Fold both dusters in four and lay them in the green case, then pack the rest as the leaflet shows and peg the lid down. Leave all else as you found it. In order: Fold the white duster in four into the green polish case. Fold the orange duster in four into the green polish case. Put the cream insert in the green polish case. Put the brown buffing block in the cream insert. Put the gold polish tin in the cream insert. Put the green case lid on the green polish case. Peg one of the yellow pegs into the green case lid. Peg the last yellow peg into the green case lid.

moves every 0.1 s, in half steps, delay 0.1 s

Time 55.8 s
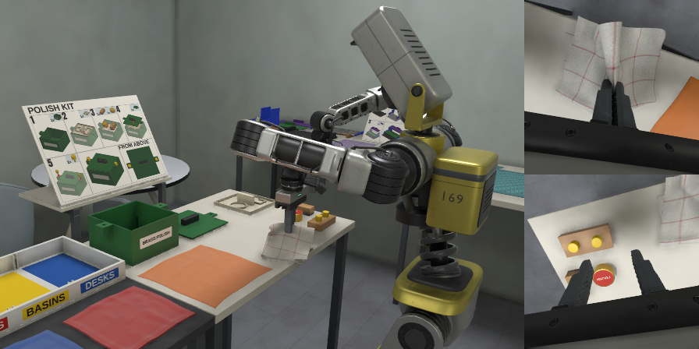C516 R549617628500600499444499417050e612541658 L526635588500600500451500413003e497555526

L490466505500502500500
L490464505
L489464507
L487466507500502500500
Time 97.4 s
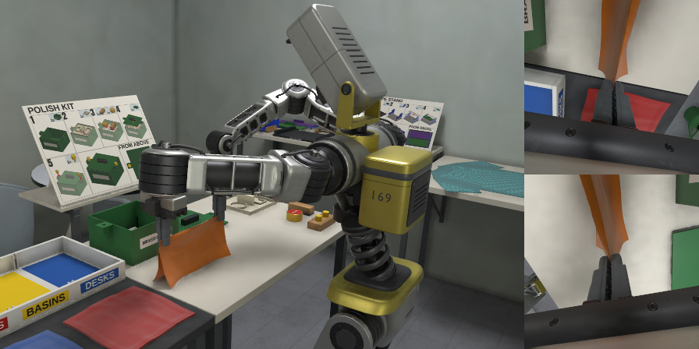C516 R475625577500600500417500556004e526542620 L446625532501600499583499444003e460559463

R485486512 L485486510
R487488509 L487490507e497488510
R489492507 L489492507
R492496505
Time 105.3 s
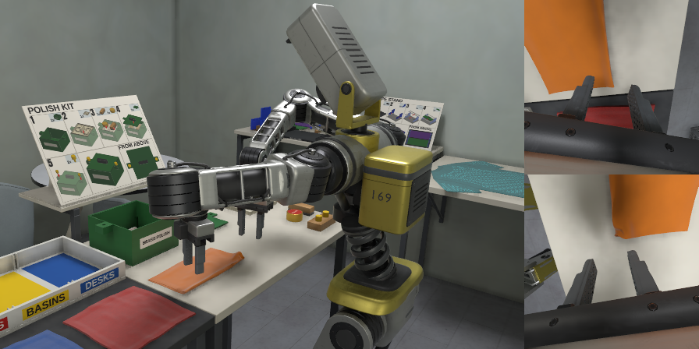C516 R498634572500600500407500538042e529550629 L465636523500600500557500418045e466565452

R514486537500482500500 L496494521500532500500
R514486537502480500504 L496496521500532500500
R512486535502480500500 L500498520500532500500
R507484531500478500500 L500500522500532500500
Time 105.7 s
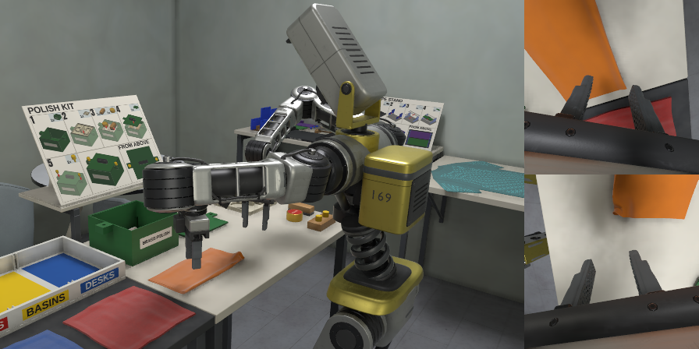C516 R501630580500600500403500524046e535548636 L465634527500600500536500407048e463564456

R505484532500476500500 L502502522500532500500
R505486532500476498503 L502500522500532500503
R505486530500476498500 L502500524500532500500
R503486528500478500500 L503500526500530500500
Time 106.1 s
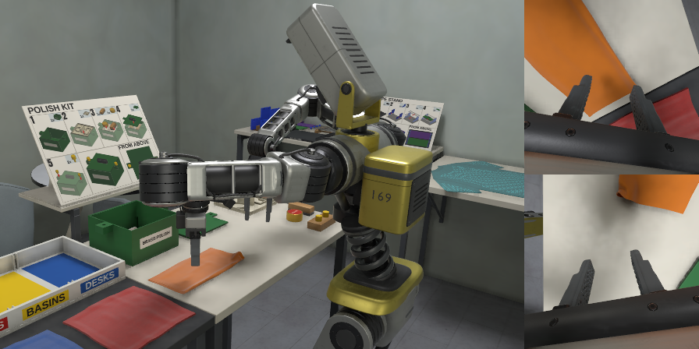C516 R503627586500600500400500507049e541547641 L465635532500600500513500401051e460564461

R501486528500478500500 L505500526500530500500e487490527
R501486530500478500504 L504500524500530500500
R501484530500478500500 L504500524500530502500
R503484530500478500500 L506502521500528500503
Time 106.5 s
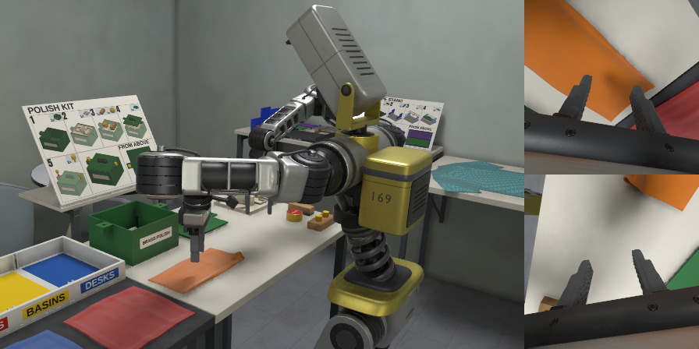C516 R503624593500600500400500490053e546547646 L466635537500600500490500400051e458562467

R503486528500480500500 L504504522500528500500
R503488528500480500500 L504504522502528500500
R505490526502480500500 L504502520502526500500
R505490526502482500504 L504502518500524500500
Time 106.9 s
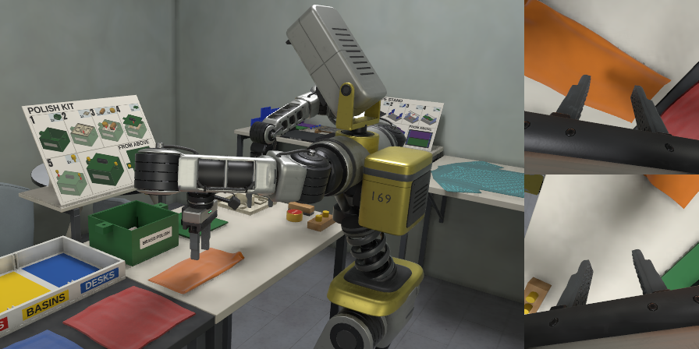C516 R504621599500600499403500475053e551547649 L467635542500600501470500405054e456562473

R504490522500482500500e519492510 L504502518500522500500
R502490522500482500500 L502504518500520500505
R502490520500484500500 L502506516500518500500
R502492520500484500500 L501510512500516500500
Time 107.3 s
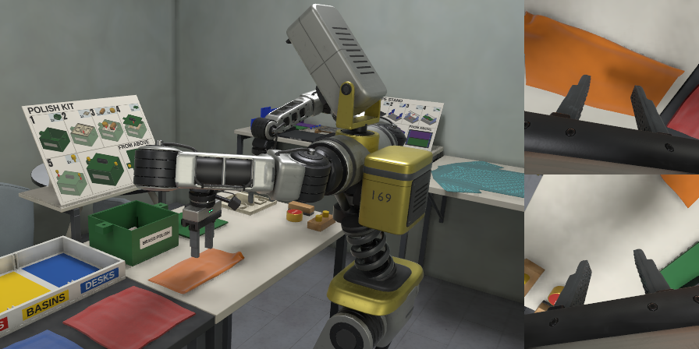C516 R505619603500600500407500462057e555546651 L468636546500600500455500411059e454562477

R502492518500484500500 L501510510500514500497
R502492518500486500503 L501512510500512500500
R502492516500488500500 L499510510500510500500
R501494512500490500500 L499510508500508500500
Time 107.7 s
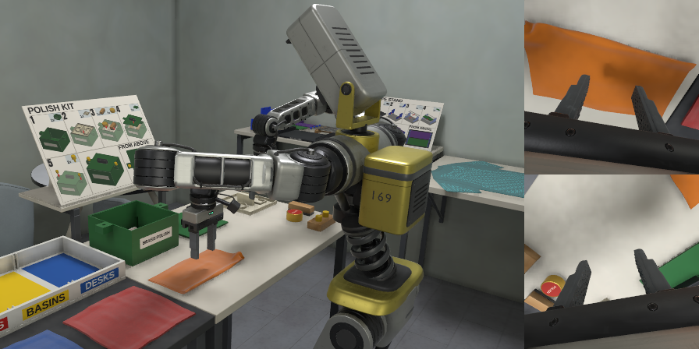C516 R505617607500600500412500452060e559546653 L468638548500600500446500416056e454563480

R501496506500494500500
hold
L500500500
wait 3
L498508502500500500504
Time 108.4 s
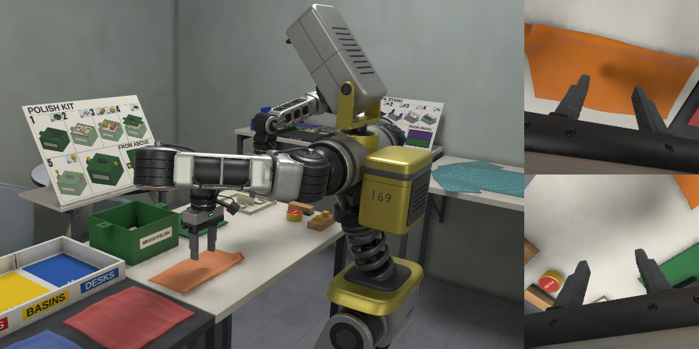C516 R505617608500600500414500449060e560547654 L468639549500600500444500417056e453563481

L494516505500500500503
L493524507
L493526507
L493530507
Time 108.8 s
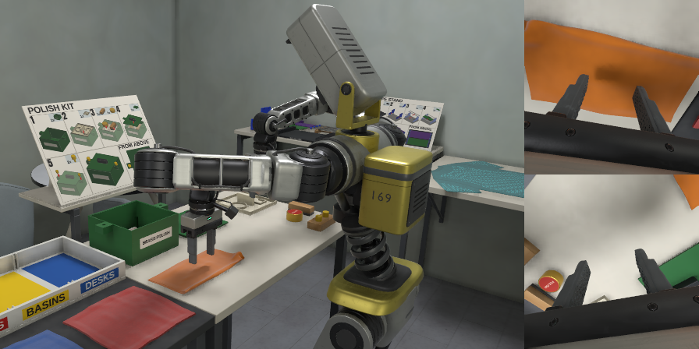C516 R505617608500600500414500449060e560547654 L467643550500600500444500417059e453565483

L494530505
L498526502500500500504
L500520500e499502508
L500510500
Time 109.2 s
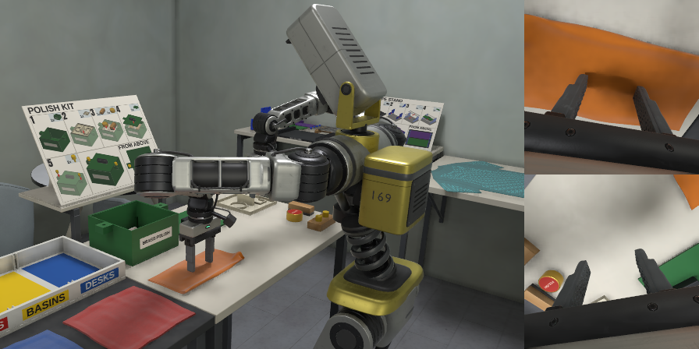C516 R505617608500600500414500449060e560547654 L466649551500600500444500417063e452568485

L498502502500500502497
hold
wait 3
R500500502 L500502498
L500504498
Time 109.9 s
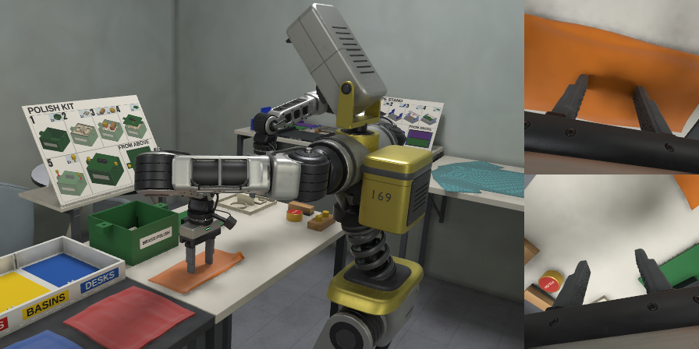C516 R505617608500600500414500449060e560546654 L466650551499600500444500417060e452567486

L500506500
L500508500
L500508500
hold
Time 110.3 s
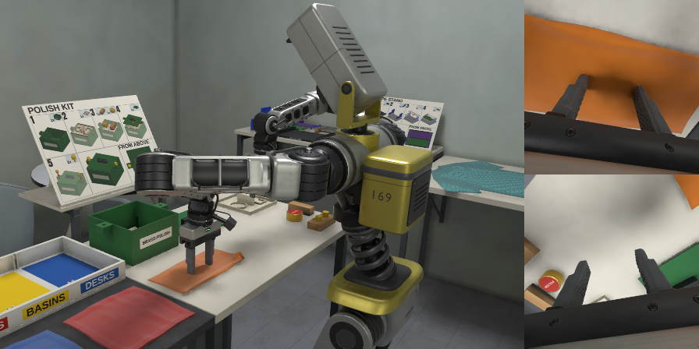C516 R506617609500600500414500449060e560546654 L466650551499600500444500417060e452568486

L500508500500500498492
hold
hold
hold
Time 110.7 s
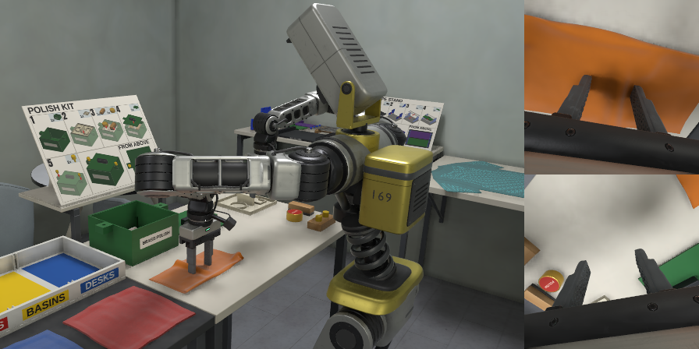C516 R506617609500600500414500449060e560546654 L466650551500600500444500417052e452568486

L500506498500500500494
hold
hold
hold
L500508500500500500494
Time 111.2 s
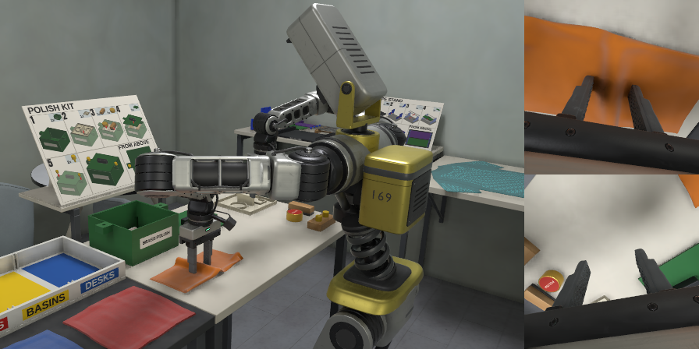C516 R506617609500600500414500449060e560546654 L466650551500600500444500417047e452568486

hold
hold
hold
L502506498500500498493
hold
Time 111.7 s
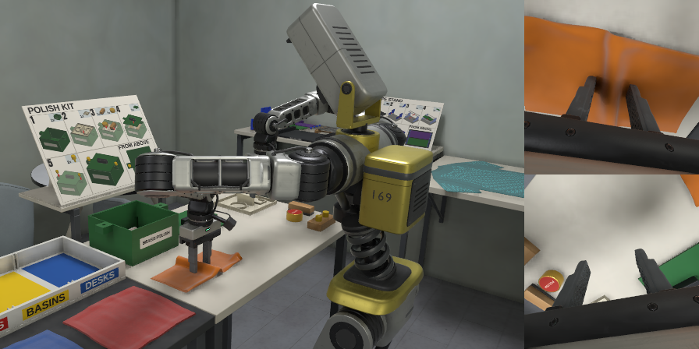C516 R506617609500600500414500449060e560546654 L466650551499600501444500417034e452568486

hold
L500508498
L500508498500500500495
hold
hold
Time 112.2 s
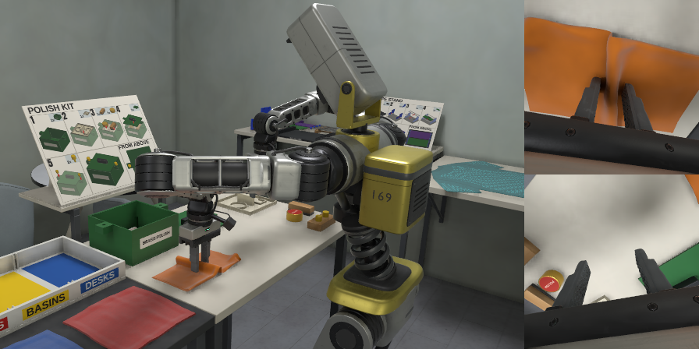C516 R506617609500600500414500449060e560546654 L466650551500600501443500418029e452568485

hold
L502506500500500500493
hold
L502508500
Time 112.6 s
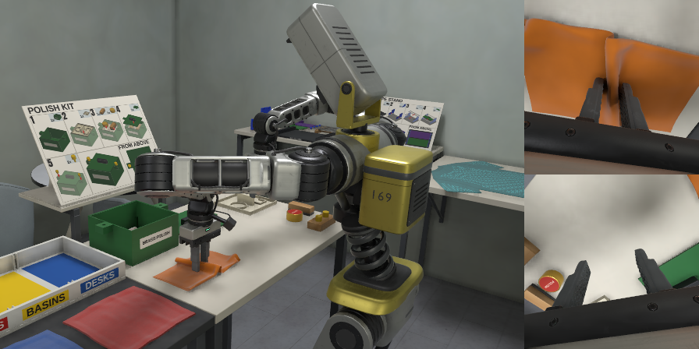C516 R506617609500600500414500449060e560546654 L466650551499600501443500418022e452568485

hold
L502508498500500498494
hold
hold
hold
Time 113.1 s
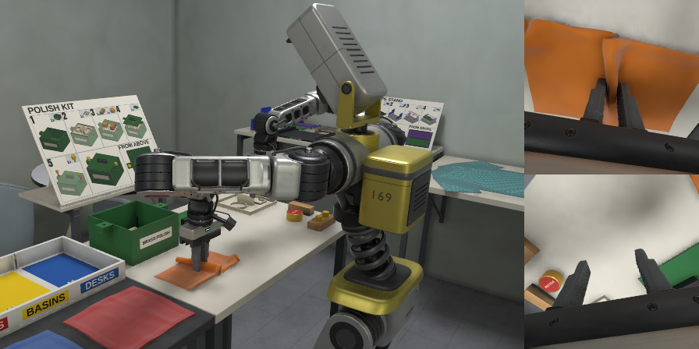C516 R506617609500600500414500449060e560546654 L466650551500600501443500418017e452568485

L502506498498498500494
hold
L500508500
hold
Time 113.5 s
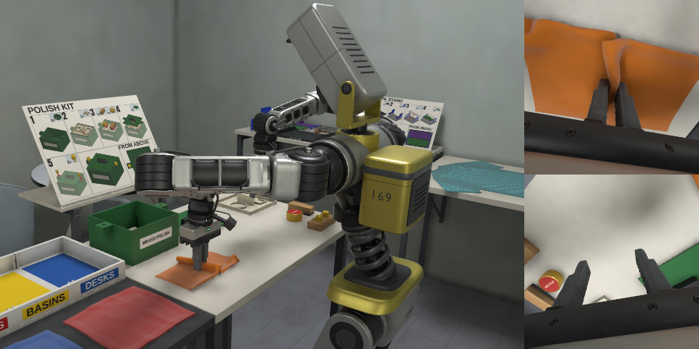C516 R506617609500600500414500449060e560546654 L466650551499600500444500417011e452568486

L500508498500500498496
hold
hold
L502506498500500500500
hold
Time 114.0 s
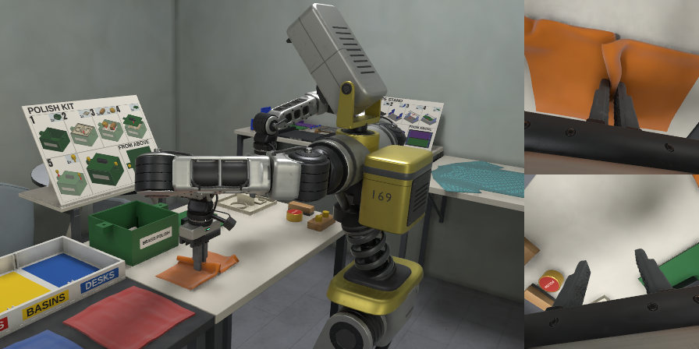C516 R506617609500600500414500449060e560546654 L466650551500600500444500417008e452568486

L500508498
hold
hold
hold
hold
hold
hold
hold
hold
hold
hold
L502506498
hold
L500508498
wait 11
L502506498
hold
L500508498
hold
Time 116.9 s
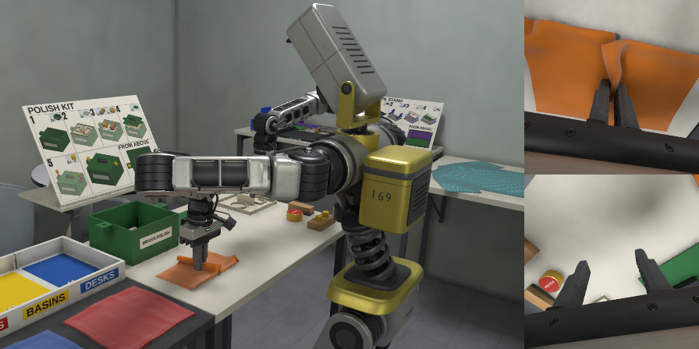C516 R506617609500600500414500449060e560546654 L466650551500600501444500417008e452568485

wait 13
L502506498
hold
L500508498
hold
hold
hold
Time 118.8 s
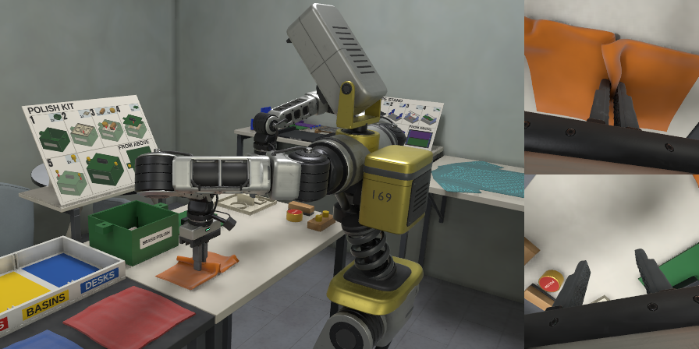C516 R506617609500600500414500449060e560546654 L466650551500600501444500417008e452568485

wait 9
L500496500
L502492498
L502486500
L500482500
L500478500
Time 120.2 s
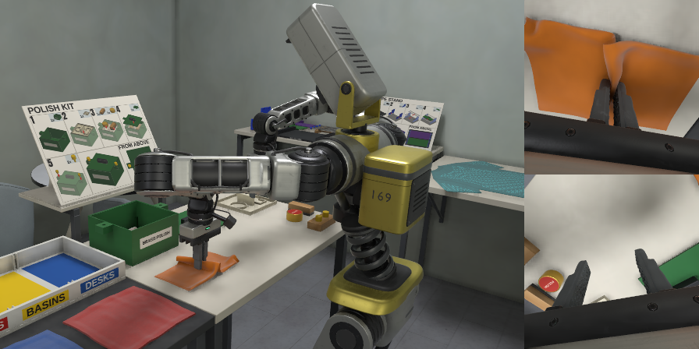C516 R506617609500600500414500449060e560546654 L466649551500600500444500417007e452567485

L500474500
L500472500
L498470500498500500500
L498468500
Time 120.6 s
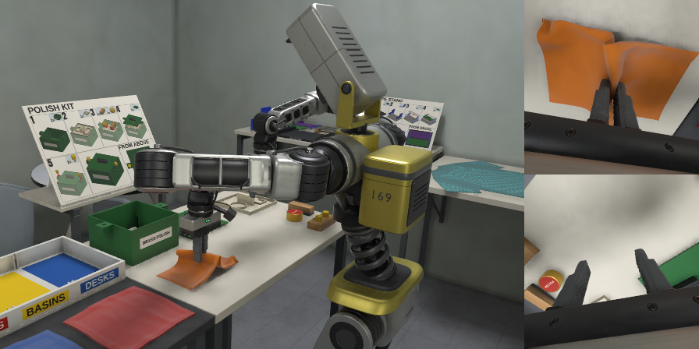C516 R506617609500600500414500449060e560546654 L466643551500600500444500417007e453565484

L498466498
L498464498
L498464498
L496464502
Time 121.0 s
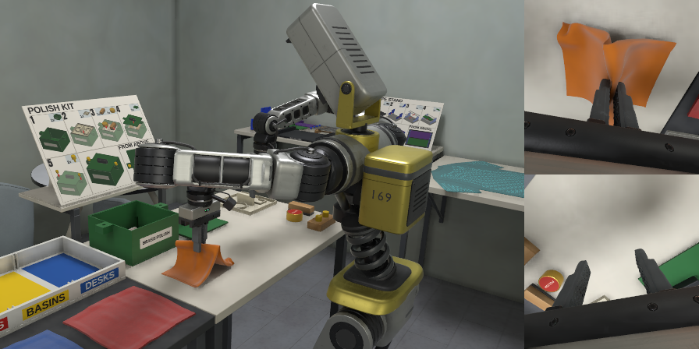C516 R506617609500600500414500449060e560546654 L465636550500600500444500417007e453562482

L496462502
L496462502
L494460503
L494460501e504478498
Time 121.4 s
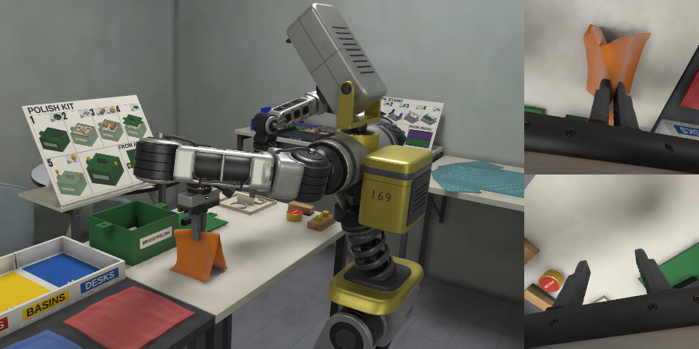C516 R506617609500600500414500449060e560546654 L465628551500600500444500417007e454559481

L492460501
L490460503
L488458505
L487458507
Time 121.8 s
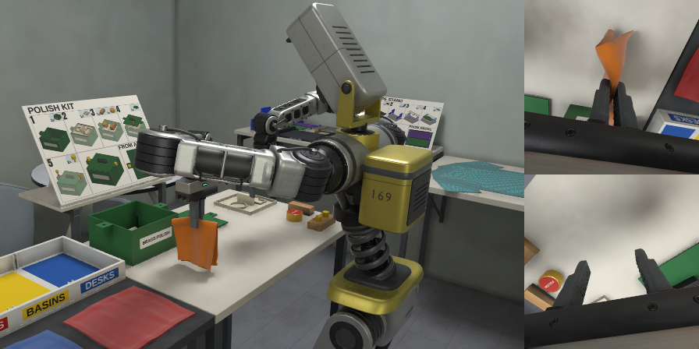C516 R506617609500600500414500449060e560546654 L463619551500600500444500417007e454555480

L485460508
L481460508
L479462508502500502500
L479466508
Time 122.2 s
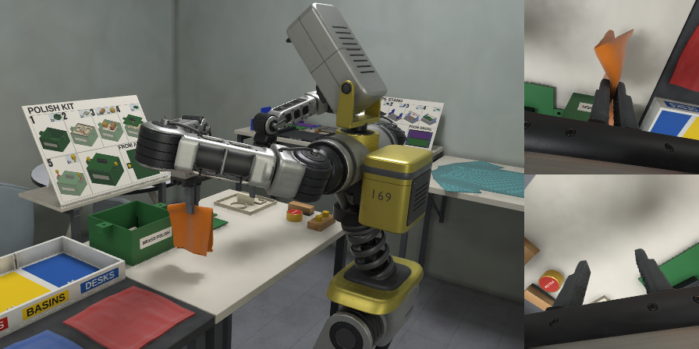C516 R506617609500600500414500449060e560546654 L460610553500600500444500417007e455552481

L477468508
L477474510
L477478510
L477480508500500502500e503486510
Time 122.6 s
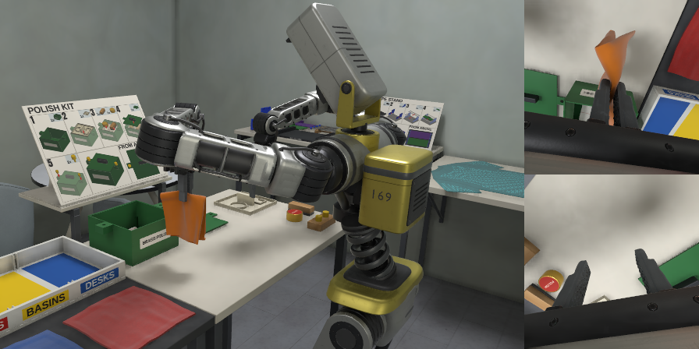C516 R506617609500600500414500449060e560546654 L455604555499600501444500417007e455549482

L477482508
L473482511
L471484513
L471486513500500502500
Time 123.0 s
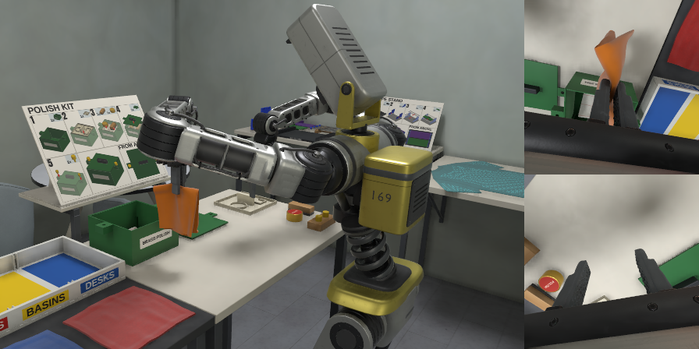C516 R506617609500600500414500449060e560547654 L450599557498600501444500417007e455547485

L473488511
L475488511
L477492510
L477494508502500502500
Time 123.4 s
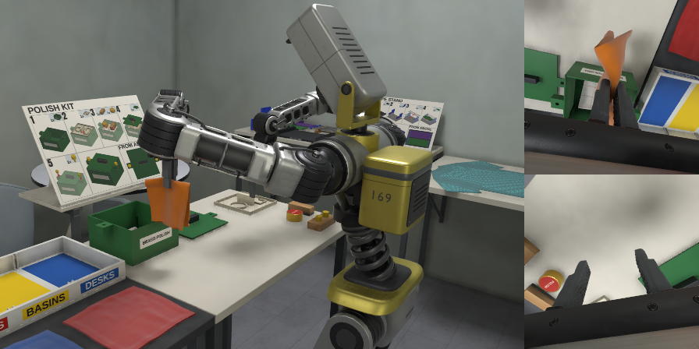C516 R506617609500600500414500449060e560547654 L444597560498600501444499417007e455547488

L477496506
L479496508
L485498508
L490498505
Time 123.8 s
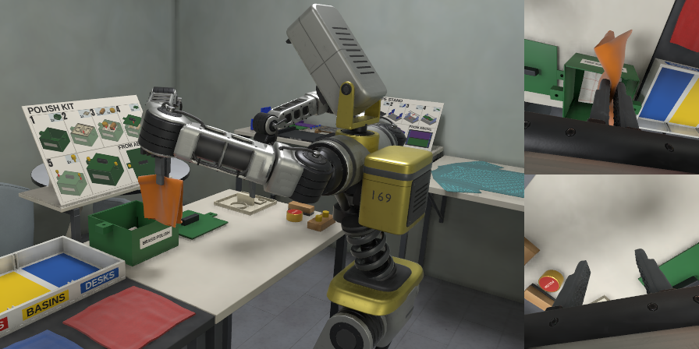C516 R506617609500600500414500449060e560547654 L439595561497600502444500417007e455547490

hold
hold
hold
hold
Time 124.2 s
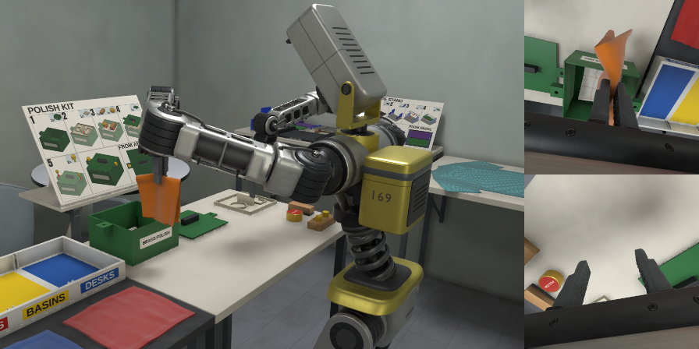C516 R506617609500600500414500449060e560547654 L438595562497600502444500417007e455547491

hold
hold
hold
hold
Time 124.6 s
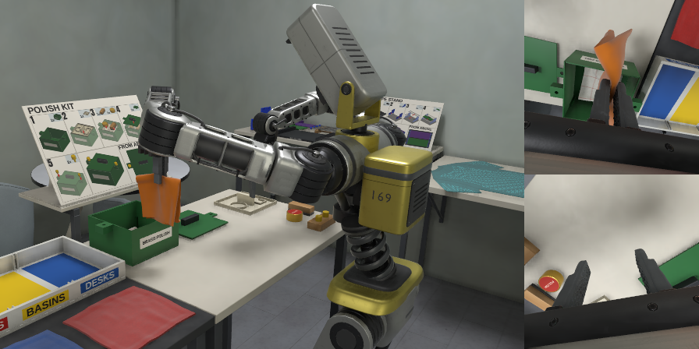C516 R506617609500600500414500449060e560547654 L438595562497600502444500417007e455547491

hold
hold
hold
hold
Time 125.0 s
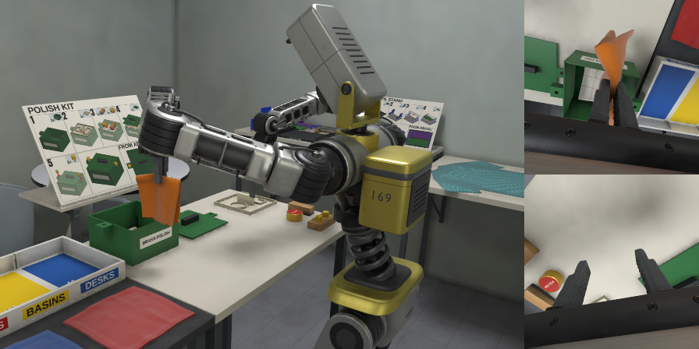C516 R506617609500600500414500449060e560547654 L438595562497600502444500417007e455547491

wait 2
L492500503
L485498508
L479498510
L477498512
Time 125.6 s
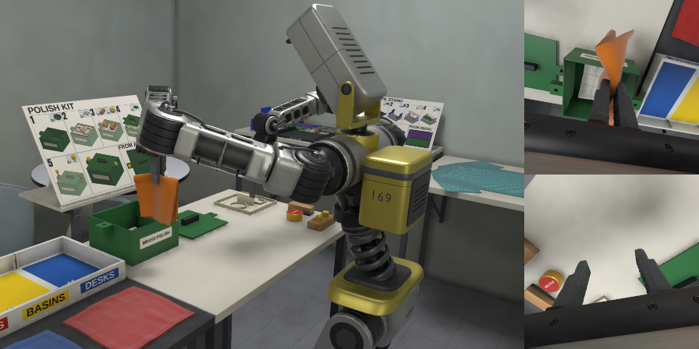C516 R506617609500600500414500449060e560547654 L435595563497600502444500417007e455547493

L475496513
L471496513
L469496513
L467498513
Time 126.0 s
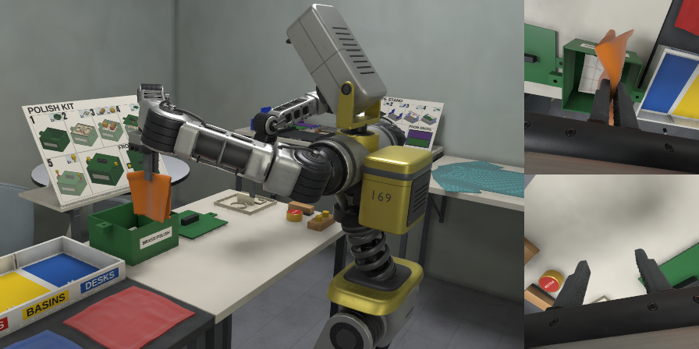C516 R506617609500600500414500449060e560547654 L430594566497600502444500417007e455547496

L463500516
L461502516
L462500518
L462500518
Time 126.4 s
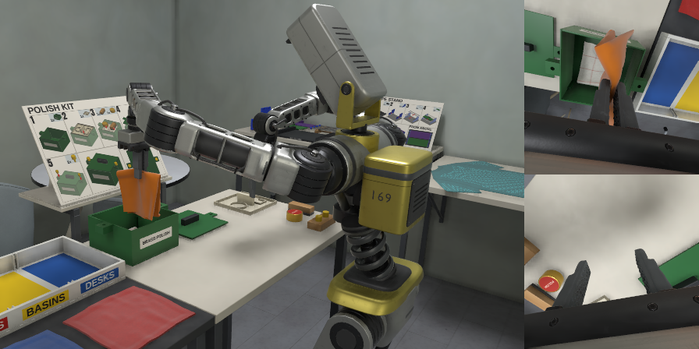C516 R506617609500600500414500449060e560547654 L423594569497600502444500417007e455548503

L456506519
L454512519
L461518516
L473524509
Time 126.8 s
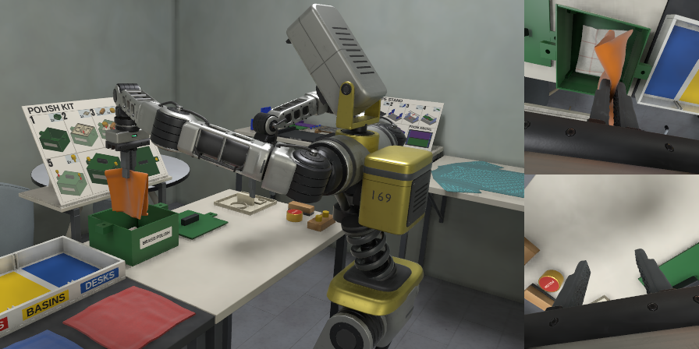C516 R505617609500600500414500449060e560547654 L413596573498600502444500417007e456550512

L482530502
L490536497
L493540493
L493544491
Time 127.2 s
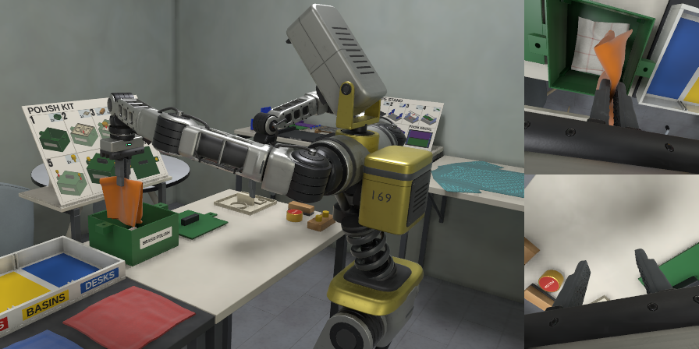C516 R506617609500600500414500449060e560547654 L410603574497600502444500417007e456553516

L493542491
L495538492e495510492
L495532490
L495530488
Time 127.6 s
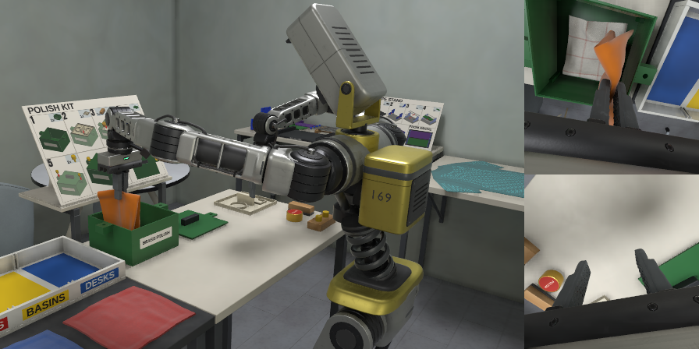C516 R505617609500600500414500449060e560546654 L409611572497600502444500417007e454557514

L493528487
L493524489
L495518490
L497516492
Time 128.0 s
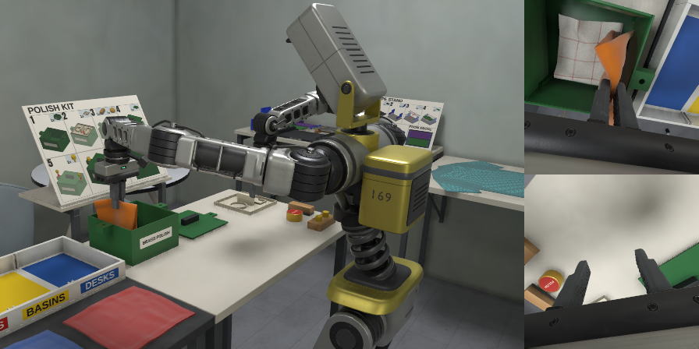C516 R506617609500600500414500449060e560546654 L407617569497600502444500417007e454559512

L497510494
hold
hold
hold
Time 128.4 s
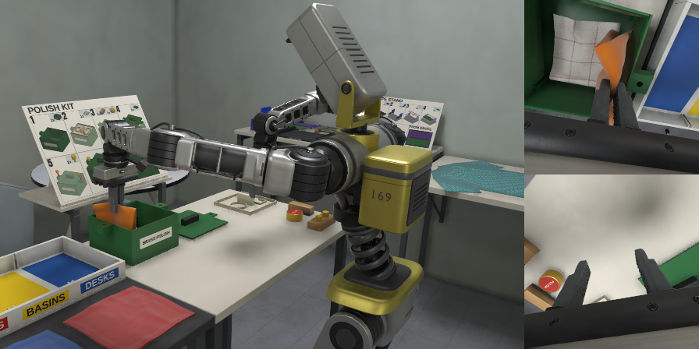C516 R506617609500600500414500449060e560546654 L407619568497600502444500417007e453560511

hold
hold
hold
hold
hold
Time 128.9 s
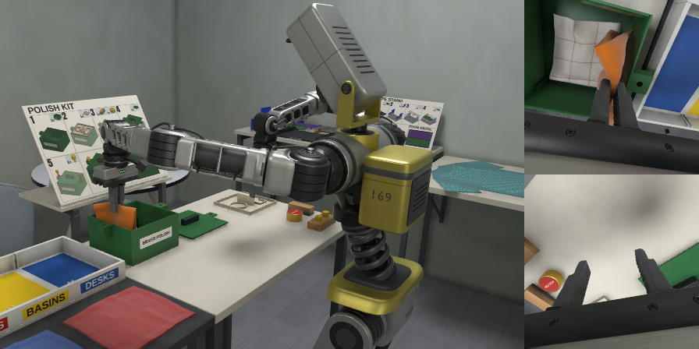C516 R506617609500600500414500449060e560546654 L407619568497600502444500417007e453560511

hold
hold
hold
hold
hold
